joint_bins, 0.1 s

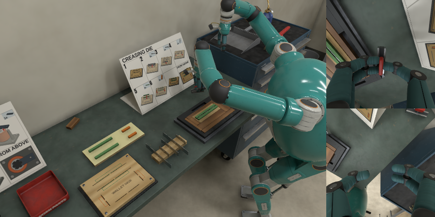R joints 116 91 -51 115 -61 112 -37, 396 -286 212, 0 0 -100, 12 -99 0, 44, tips 0 -31 130, 12 30 131, -12 30 131. L joints 126 31 -75 80 -79 94 9, 499 -59 85, 0 0 -100, 38 -92 0, 2, tips 0 11 129, 12 -9 130, -12 -8 130. Torso joints 382. Base. Camera 478 1067 921, 13 -74 -66, -98 -17 -1

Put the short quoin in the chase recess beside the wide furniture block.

129 128 128 128 128 129 128 89 128 128 128 128 128 128 128 128 128 130 133 127 144 132 125 112 0 128 128 128 128 128 128 128 128 128 127 128 128 128
